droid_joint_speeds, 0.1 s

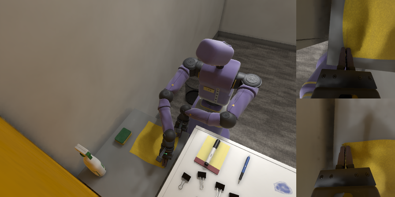R joints 93 16 -97 54 66 -48 39, 589 -67 16, 51 10 -86, 19 -98 0, 2. L joints 97 -2 -107 94 54 -80 107, 392 -79 15, 42 2 -91, 5 -100 0, 2. Torso joints 111. Camera 894 130 970, -52 -42 -75, -54 84 -9

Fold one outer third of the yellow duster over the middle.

[-0.02, 0.08, 0.01, 0.06, -0.01, 0.08, -0.05, 1.00, -0.01, -0.06, 0.01, -0.09, 0.01, 0.00, -0.03, 1.00, 0.000]
